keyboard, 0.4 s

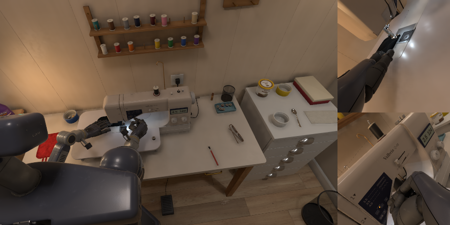R -219 822 640, -46 24 85, 88 0 48, 0, tips 21 44 80, 17 47 124, 6 43 74, -10 40 66, -22 38 60. L -448 952 610, 4 99 17, -54 16 -83, 30, tips 56 -104 74, 27 -143 96, 4 -154 102, -18 -145 98, -40 -123 85. Base. Camera 1749, -3 77 64, 100 4 0

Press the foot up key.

R> a1 r1 w9 L> x3 index 0 1 4 middle 1 1 0
